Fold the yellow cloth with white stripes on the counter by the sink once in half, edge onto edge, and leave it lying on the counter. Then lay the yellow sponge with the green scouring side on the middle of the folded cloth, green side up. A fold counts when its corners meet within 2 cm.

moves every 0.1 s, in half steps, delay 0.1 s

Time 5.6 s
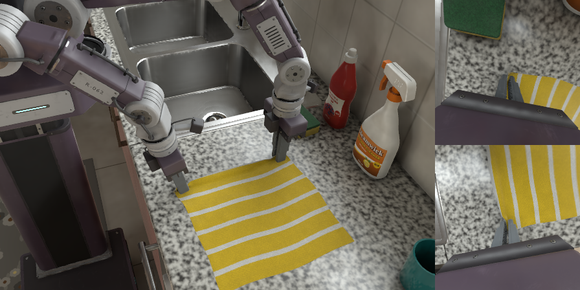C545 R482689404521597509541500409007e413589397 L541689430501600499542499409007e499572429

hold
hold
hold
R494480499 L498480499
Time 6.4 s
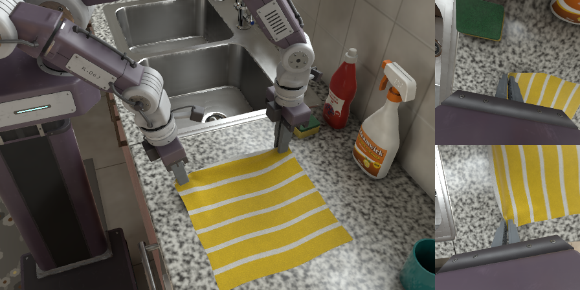C545 R483675403521597509541500409007e412577396 L541675429501600500542499409006e495561429

R496394500 L496392500
R494392503 L496390503
R493392505500500500500 L495390504
R493390505 L494390503
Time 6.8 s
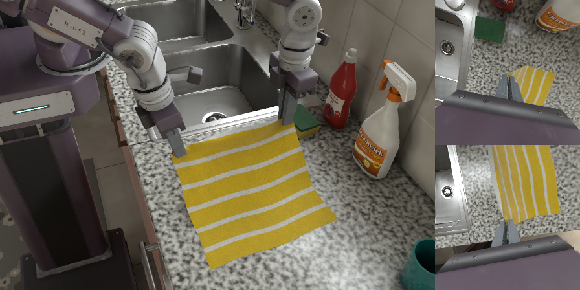C545 R482652403521597509541499409007e408562397 L541652430501600500542499409006e487547429

R494390503 L494392503
R494392503500500500500 L495390504
R493396501 L495392502501500503500
R498404492499500497500 L499402493
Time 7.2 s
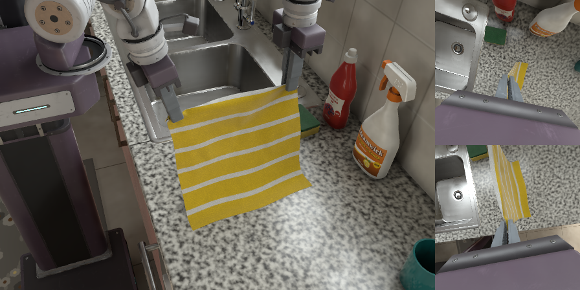C545 R481629404522597509541499409007e403552397 L540629430501600500542500409006e479537429

R506424478500500496500 L506422478
R514472459498500495500 L516470459
R522518444498502492500 L523516442500500500500
R528544438497502489500 L526542437
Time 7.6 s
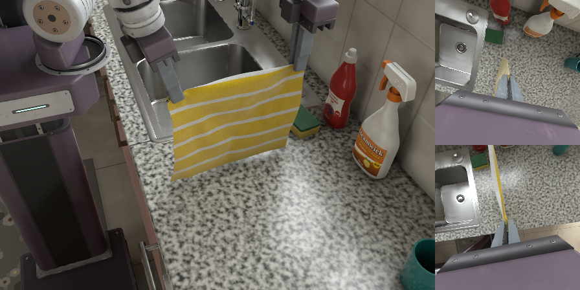C545 R484621397526596508541496409007e403552393 L543621423500600500542500409006e480539425

R525552439497502489500 L527550440
R524556440497502489500 L523556442
R522560441497502489500 L522560444497500496500
R521562443495502488500 L522560444
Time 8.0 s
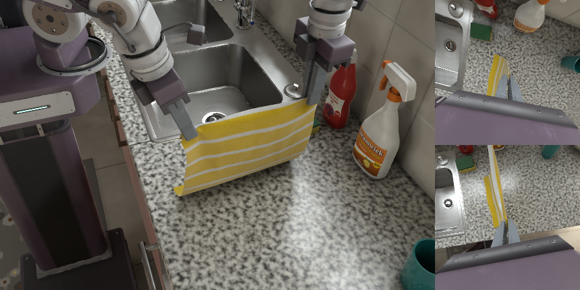C545 R491633384533594506539492408007e405557388 L549633410501600500542500409006e487548419

R522564444495502488500 L522560444
R522562444495502488500 L522562444
R523560447497502489500 L522560448
R519552453497500489500 L518550455499500497500
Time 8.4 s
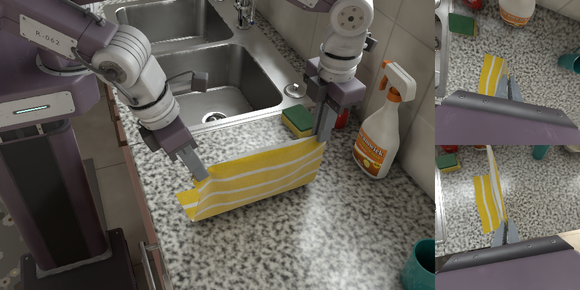C545 R496647372540592503537487408007e408566382 L555647398501600500542500409006e494561412

R513540464498500492500 L512538466
R504522481498502495500 L505520482
hold
R496498503
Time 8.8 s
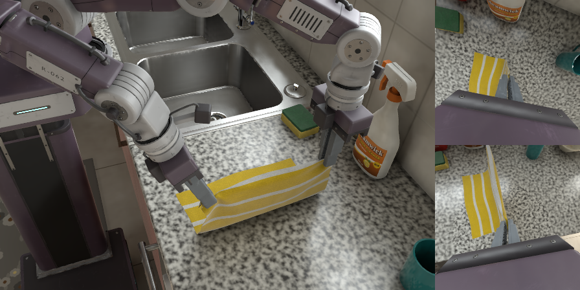C545 R498653367543590502536485408007e409571380 L557652393501600500542499409006e495568410

hold
hold
hold
hold
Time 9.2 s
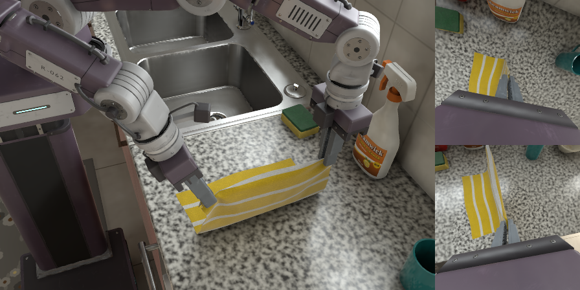C545 R498652367543590502536485408007e409571380 L557652393502600500542499409006e495568410

R493498501 L495496502
R492498502 L494496503
hold
hold
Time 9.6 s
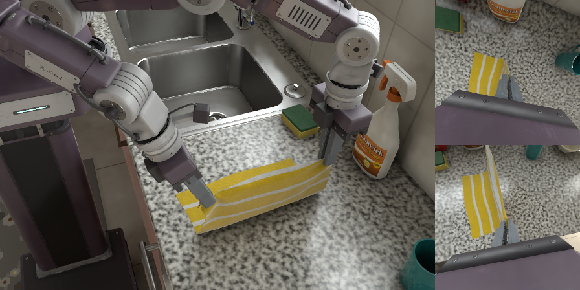C545 R498652367544590502536485408007e409571380 L557652393502600500542499409006e495568410

hold
hold
R495498502
R491502511 L491502511
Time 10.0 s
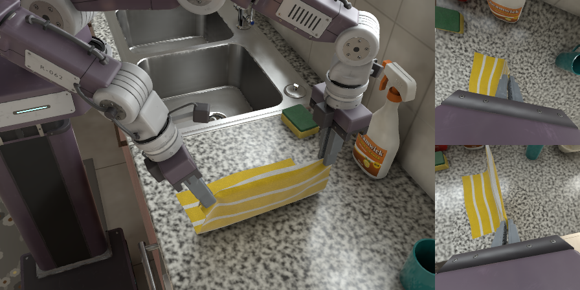C545 R498652367543590502536485408007e409571380 L557652393502600500542499409006e495568410

R486512529501500503500 L485512526
R481526547502500505500 L483526543
R476538560502500508500 L479536557500502500500
R474546566504500509500 L476544562
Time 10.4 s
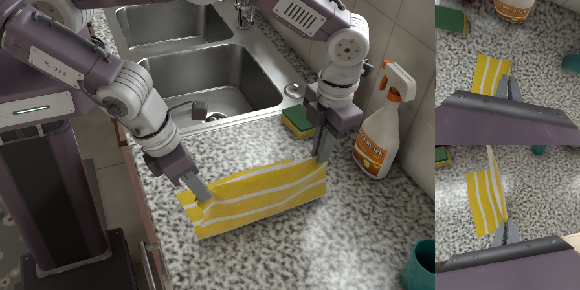C545 R495658375540592503536487408007e409570384 L554658401502600500542499409006e495564414

R473552565503498511500 L475548561500502500500
R474554559503498511500 L475554557
R476556551504500509500 L477556553502502501500
R480556544503500506500 L480554544
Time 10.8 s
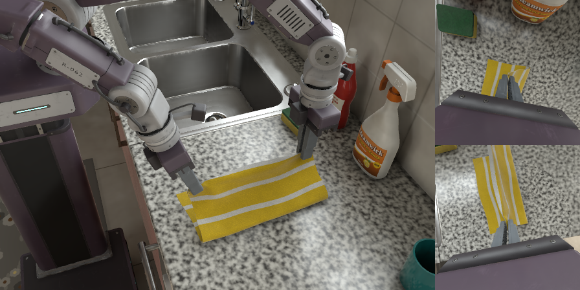C545 R490670388533594505538492408007e411575389 L549670414501600500540499408006e496565420

R483550534503500506500 L483550534
R485546526503500506500 L485548526
R488544521502500505500 L488546521500502500500
R489542519502500505500 L490544517
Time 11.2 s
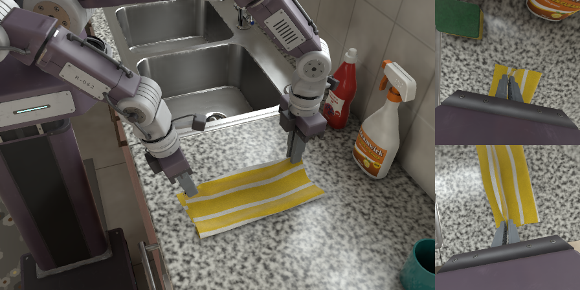C545 R488681394528596507538495408007e413583392 L547681420500600500540500408006e498570423

R489536515503500504500 L492538514
R492524509 L494526510
R494510503500500500500
hold
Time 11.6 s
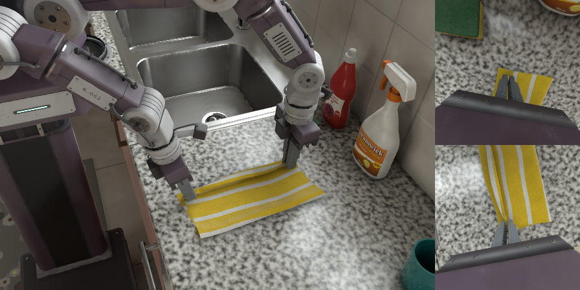C545 R487687397526596508538497407007e413589393 L546687422500600500539500408006e499574424

L496498500
hold
hold
hold
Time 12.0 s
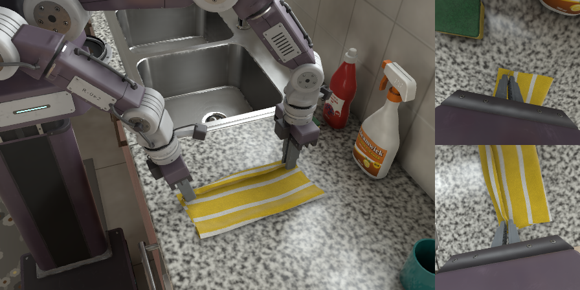C545 R487686397526596508538497408007e413589393 L546687422500600500539500408006e499574424

R498498499 L498498499
hold
L498498499
hold
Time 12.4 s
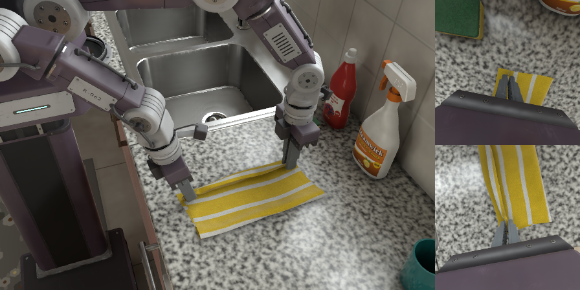C545 R487686396526596508538497407007e413589393 L546687422500600500539500408006e499574424

R496498500
R496498500500500500518 L497498501500500500519
R496496500
R496496500500500500538 L497496501500500500539
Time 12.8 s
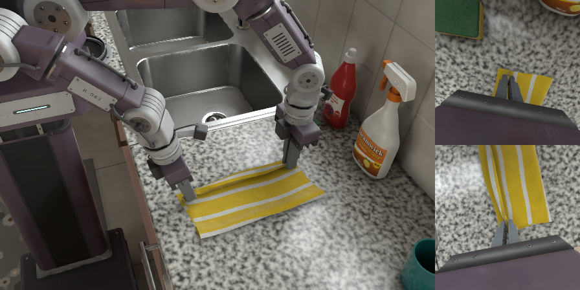C545 R487686396526596508538497407025e413589393 L546687422500600500539500408009e499574424

R496496500
R496494500 L497494498
R496490500 L497490498
R496482500 L497482501500498500503
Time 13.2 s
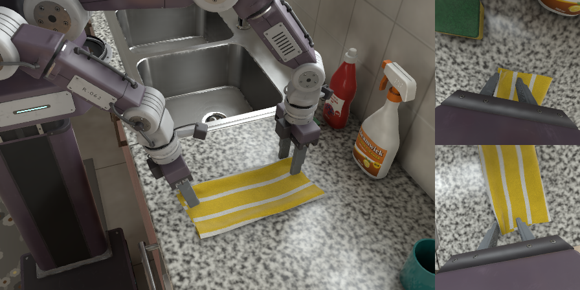C545 R487685396526596508538497408045e413588393 L546686422500600500539500408045e499573424

R490470497499502502500 L498472503501486498500
R486456492498502503500 L499462506499472497504
R473440483497504505500 L500458509497466496500
R458432472498506508500 L500458512499464497504
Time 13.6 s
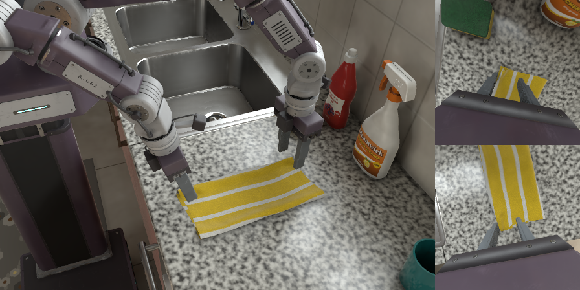C545 R485676394524597506536497407045e412578393 L546679423502600499554498416052e498567425

R443438459498508508500 L501460514499464497500
R431448447497508510500 L502462517499464497504
R423454441495508509500 L503464523499464497500
R420458439495508509500 L502466524499464497503
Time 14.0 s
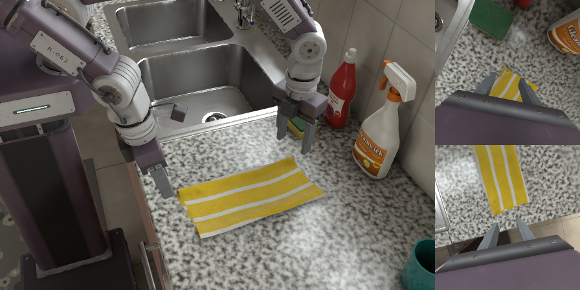C545 R471664384520598502531496405045e406560388 L547671427505600500575496434060e495561427

R420460439496508511500 L503468527497464496500
R422460438496506511500 L506468531497464496504
R427462443497506510500 L506472533499464497500
R431466447497506510500 L506476533499464497504
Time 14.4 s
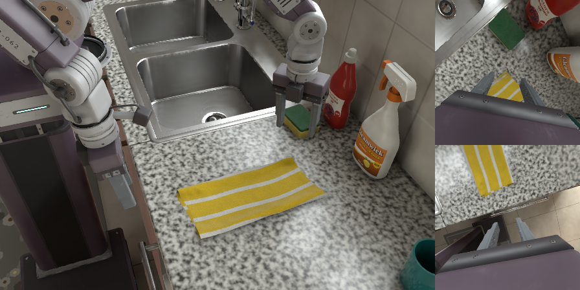C545 R456656371514599499526496404045e398547383 L549664433507600500590493457067e493557431

R444472457496506507500 L508480534499464497500
R459480468497504505500 L508482534499464497504
R476490482 L507486536500464496500
L507492536500466496503
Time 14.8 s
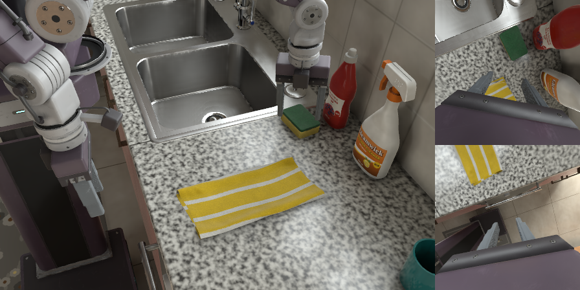C545 R447651364511599497524495403045e393542380 L551661441509600501598491483075e493556435

R496500500499500502500 L507498536499466497500
L507502536499464497504
L509504537499464497500
L509508537500464496504
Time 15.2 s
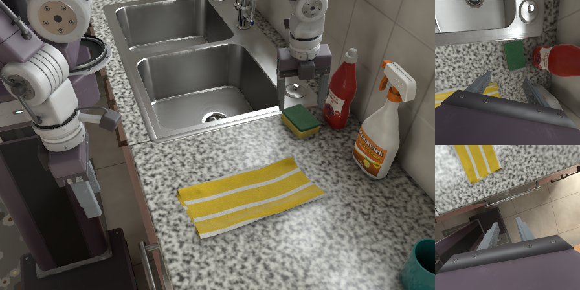C545 R447651364510599497524495403045e393542380 L553661449511599503599489510082e493558438

L508512539500464496500
L508514539500464496504
R498498499 L506514538499464497500
L507512536499468497500
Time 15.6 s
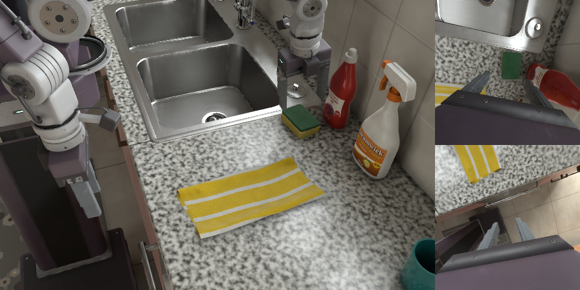C545 R447651364510599497524495403045e393542380 L556664457512599505592487536090e494562442

L504508521499480497500
hold
hold
hold
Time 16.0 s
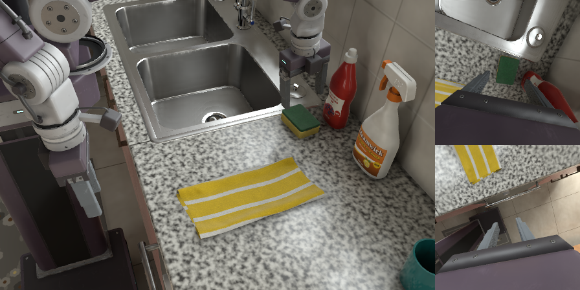C545 R447651364510599497524495403045e393542380 L556666460512599506588486545090e495564443

hold
hold
R498500499 L497498501
R498502499
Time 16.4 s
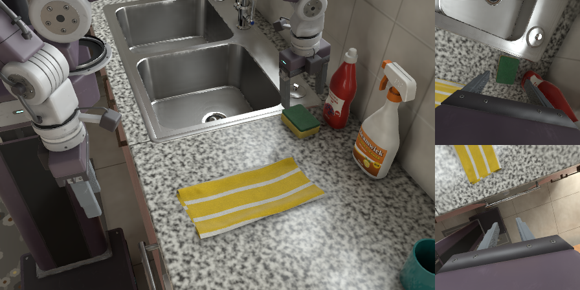C545 R447651364510599497524495403045e393542380 L556666460513599506589486544090e495564443

hold
hold
hold
L500520500
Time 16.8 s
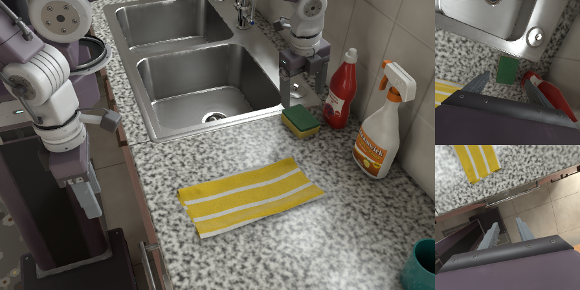C545 R447652364510599497524495403045e393542380 L556666460513599506589486544090e495564443

L502542501
L502552501
L502550501
L502546501
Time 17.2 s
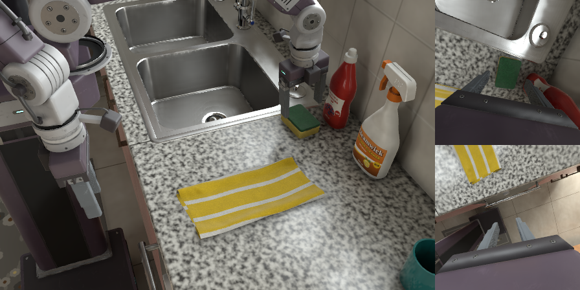C545 R447652364510599497524495403045e393542380 L557676460512599506589487544090e497572444

L500540500
L500538500
L500532500501498498479
L500520500
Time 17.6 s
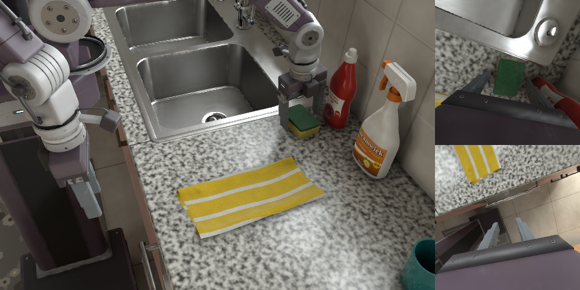C545 R447652364510599497524495403045e393542380 L558685461512599506588486545081e499580444

L498508499500500500469
L496504500
L496504500
hold
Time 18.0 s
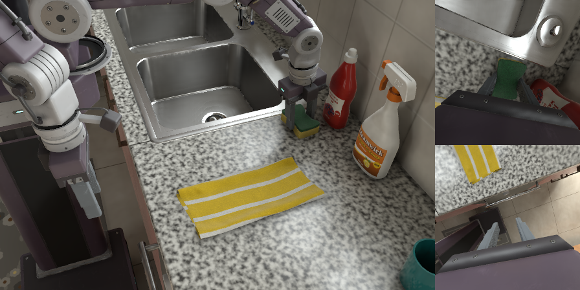C545 R447652364510599497524495403045e393542380 L558686461512599506588486545052e499581444

hold
L497502498500500500496
hold
L496498500
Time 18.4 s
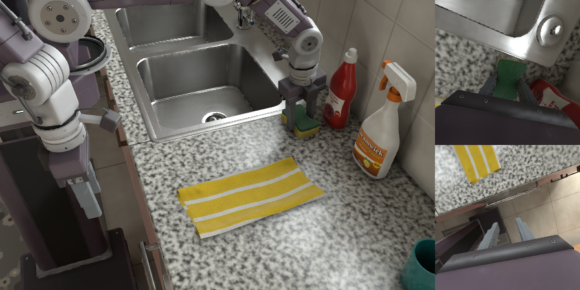C545 R447652364510599497524495403045e393542380 L558686461513599506588486545049e499581444

L495490497
L492478493
L492462491
L491448488
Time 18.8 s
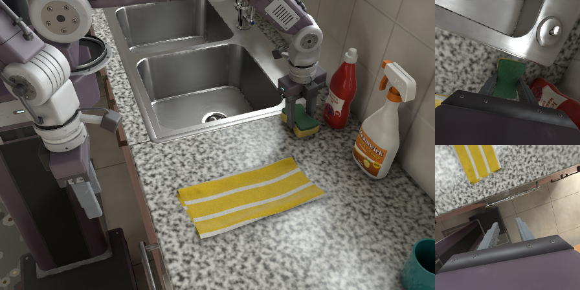C545 R447652364510599497524495403045e393542380 L558682460513599506588486545049e498576444

L489446487
L488452489
L492472493
hold
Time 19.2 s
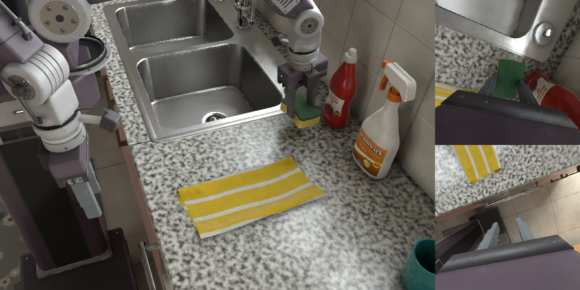C545 R447652364510599497524495403045e393542380 L556673458513599506588486545049e496568442

L498498499
hold
L496498495
L484498480
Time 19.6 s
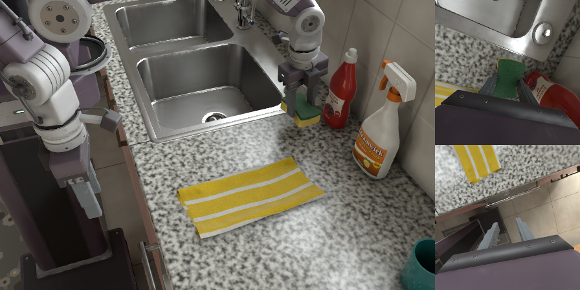C545 R447652364510599497524495403045e393542380 L556673457512599506588486545049e496568442

L471496458
L459496438
L451496424
L444496416
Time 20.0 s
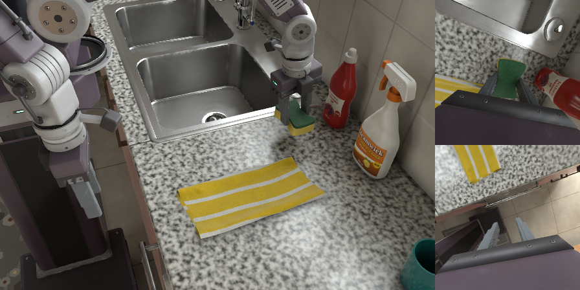C545 R447652364510599497524495403045e393542380 L549673445513599507588486545049e494560435

L443496410
L443496410
L443496410
L443498410
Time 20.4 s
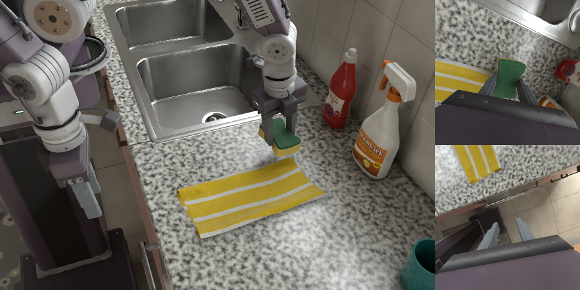C545 R447652364510599497524495403045e393542380 L537672426513599507588485545049e491552424

L443500413
L449508423
L457518437
L466526451
